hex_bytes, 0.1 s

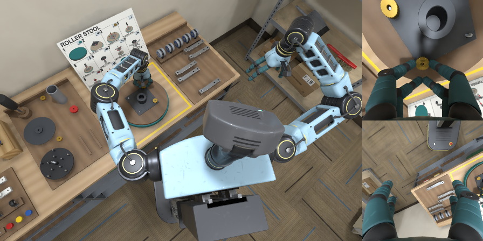R 400 669 470, 0 100 0, -99 0 -16, 112, tips 19 -66 131, 19 66 131, -19 66 131, -19 -66 131. L -125 1000 595, 0 100 0, -99 0 -17, 21, tips 19 18 131, 19 -19 131, -19 -7 127, -19 7 127. Base. Camera 1861, 8 93 35, 100 -9 0

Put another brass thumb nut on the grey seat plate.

80080080080080080000080080080080080080080080080080080080080180381C800800800F22800800800800800800800800800800800800800800800
